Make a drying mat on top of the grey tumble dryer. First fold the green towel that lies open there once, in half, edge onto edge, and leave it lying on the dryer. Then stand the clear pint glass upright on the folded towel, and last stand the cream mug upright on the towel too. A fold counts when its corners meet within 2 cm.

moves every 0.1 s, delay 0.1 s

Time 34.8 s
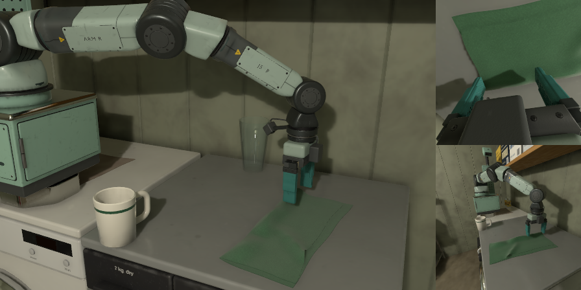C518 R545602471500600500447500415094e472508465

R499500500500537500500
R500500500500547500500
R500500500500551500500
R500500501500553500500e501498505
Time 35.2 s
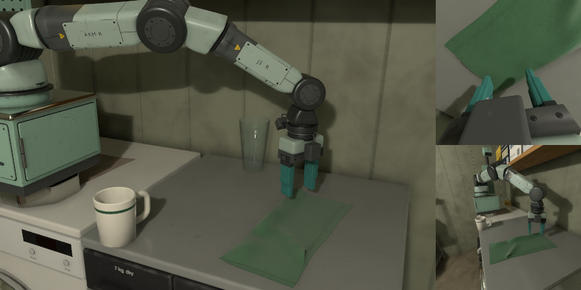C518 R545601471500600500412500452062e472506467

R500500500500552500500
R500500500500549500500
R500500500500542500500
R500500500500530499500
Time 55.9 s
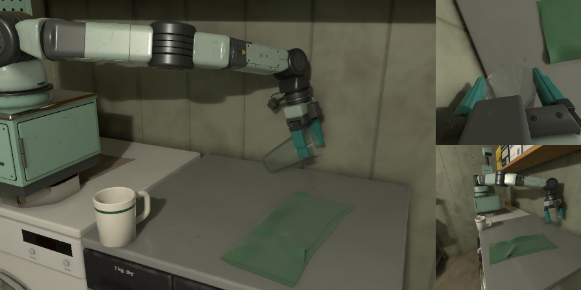C518 R560588509529595487443506418086e474518476

R491468498499500505500e499485496
R491469494499500505500
R492477485
R494484474
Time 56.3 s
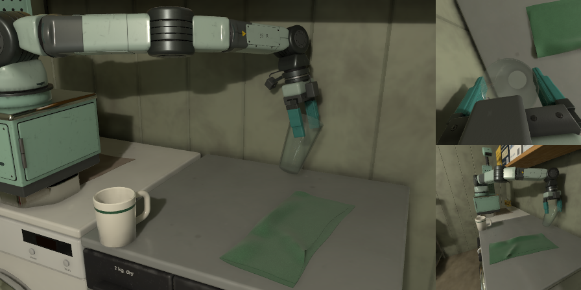C518 R556575508522596486443501418086e473511474

R496492467500500501500
R497497467
R498500467e494501476
R498500465e493502475
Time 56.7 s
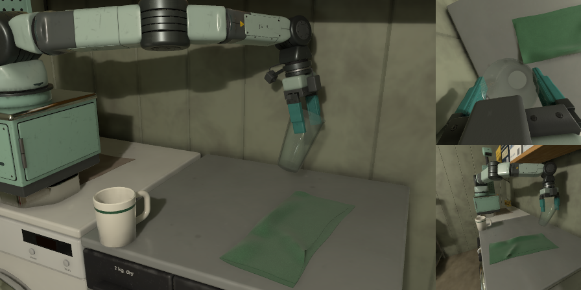C518 R554570495521597485443500418086e471507463

R497500466e493500476
R498499465e492499477
R497499465
R497499467
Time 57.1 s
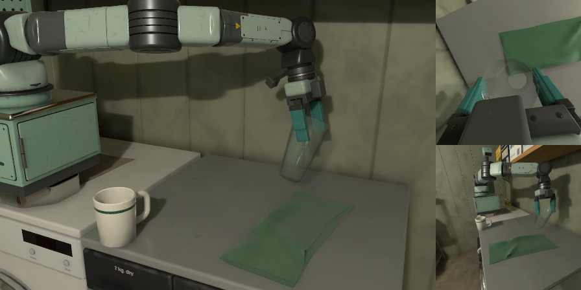C518 R553571480521597485443500418086e468508452

R498499465
R498500466
R498500471e493503485
R498500477
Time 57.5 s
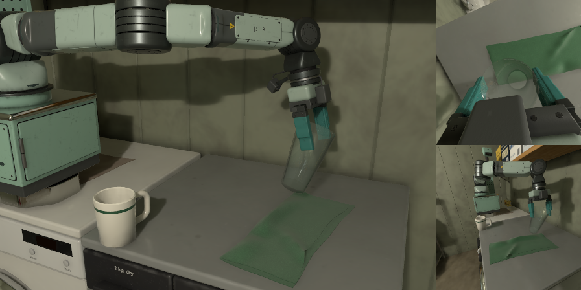C518 R553571465521597485443500418086e465507444

R498500487
hold
hold
hold
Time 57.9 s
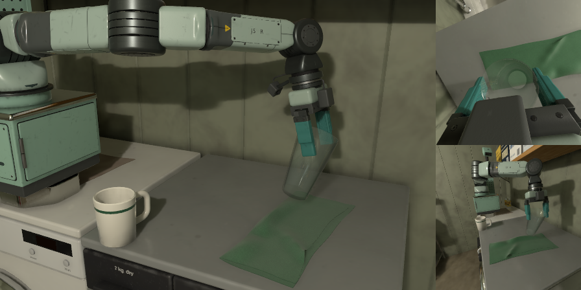C518 R552571459521597485443500418086e463508440

R501502500498500494500
R502506500497500488500
R502508500497500486500
R502508501497500486500
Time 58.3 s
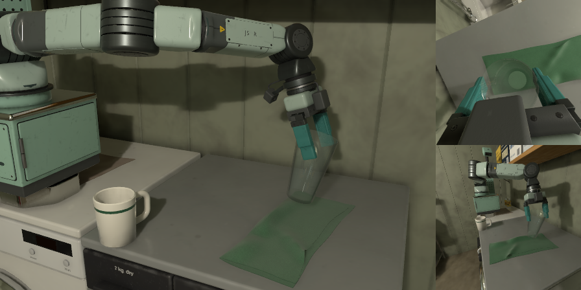C518 R553573459532593482443504418086e461507437

R502508501498500487500e491505486
R501509500498500490500
R500510501499500494500
R500510500
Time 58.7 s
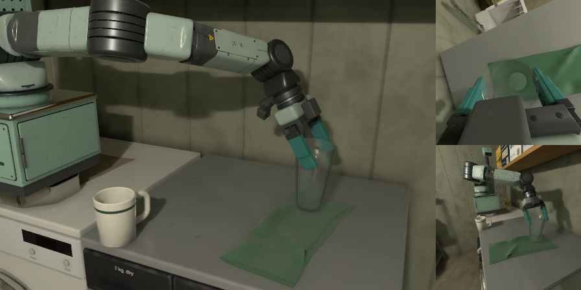C518 R553577459548585479444512418086e457509431

R500509500
R500507500
hold
hold
